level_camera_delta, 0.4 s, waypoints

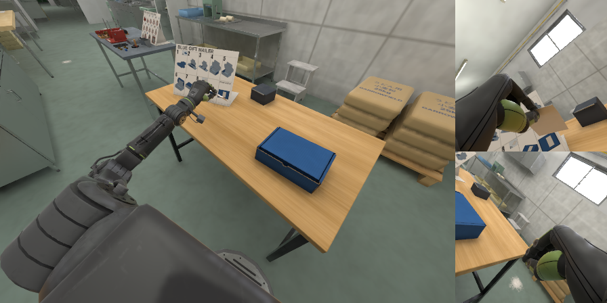R 526 320 104, 6 86 50, 11 -50 86, 0, tips 14 49 122, 22 52 125, 4 50 124, -13 51 122, -28 53 109. L -61 345 662, 51 46 73, -25 89 -39, 0, tips 15 -40 124, 17 -50 125, 6 -45 63, -10 -43 55, -22 -42 51. Base. Head 31 49. Camera 536, 0 75 66, 100 0 0

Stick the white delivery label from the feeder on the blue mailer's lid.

R502501498500500500501t507533478i496476487m501490494r500500500l500501500 L502498498500500500500t502489496i501511496m500500500r500500500l500500500
